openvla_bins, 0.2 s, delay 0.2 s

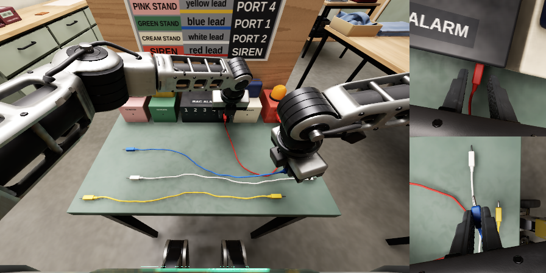R 216 82 379, 34 55 77, 20 76 -63, 11. L 79 -82 564, 0 33 94, 100 0 0, 28. Base. Head 0 50. Camera 451, 0 -64 -77

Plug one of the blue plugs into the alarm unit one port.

128 128 128 128 128 128 0 126 127 122 127 125 124 64 128 128 128 128 128
